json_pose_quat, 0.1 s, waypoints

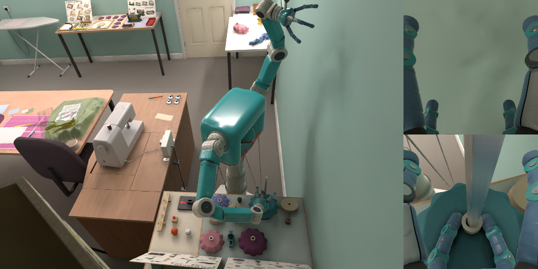R 320 -213 888, -14 84 -52, 77 -24 -59, 84, tips 0 -73 123, 72 0 123, 0 25 124, -23 0 126. L 308 108 1800, 98 -14 -13, -6 -89 46, 126, tips 0 73 123, 73 0 123, 0 -73 123, -73 0 123. Base. Camera 644 -1058 2326, -47 54 -70, 82 57 -11
{"right": {"position": [0.320, -0.213, 0.888], "rotation": [0.463, -0.774, -0.404, -0.154], "gripper": 0.084, "thumb": [0.000, -0.073, 0.123], "index": [0.072, 0.000, 0.123], "middle": [0.000, 0.025, 0.124], "ring": [-0.023, 0.000, 0.126]}, "left": {"position": [0.308, 0.108, 1.800], "rotation": [0.201, 0.742, 0.128, 0.626], "gripper": 0.126, "thumb": [0.000, 0.073, 0.123], "index": [0.073, 0.000, 0.123], "middle": [0.000, -0.073, 0.123], "ring": [-0.073, 0.000, 0.123]}, "base": [0.000, 0.000, 0.000]}

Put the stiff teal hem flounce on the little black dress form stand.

{"right": {"position": [0.321, -0.215, 0.888], "rotation": [0.462, -0.775, -0.402, -0.152], "gripper": 0.091, "middle": [0.000, 0.033, 0.124], "ring": [-0.031, 0.000, 0.126]}, "left": {"position": [0.309, 0.108, 1.799]}}
